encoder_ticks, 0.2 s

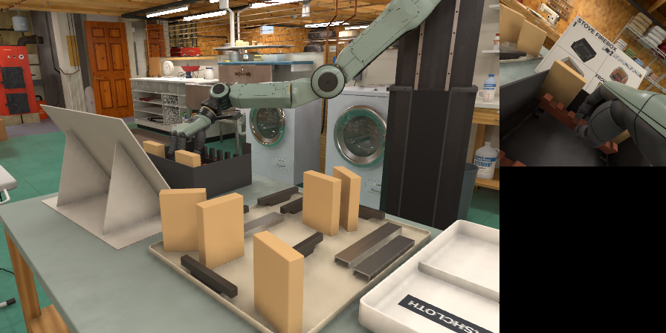R joints 74 39 49 47 -65 -68, 423 -631 63, 24 -4 -97, 93 -29 24, 8, tips 19 42 148, 30 69 150, 8 69 150, -14 51 68. Torso joints 738. Base. Camera 1277 37 370, -85 -45 -28, -46 89 -2
2895,2496,2605,2587,1305,1272,8,19,42,148,30,69,150,8,69,150,-14,51,68,738,0,0,2048

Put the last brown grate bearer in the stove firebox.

2896,2501,2579,2596,1320,1257,0,21,71,135,28,55,144,7,54,143,-14,51,68,738,0,0,2048
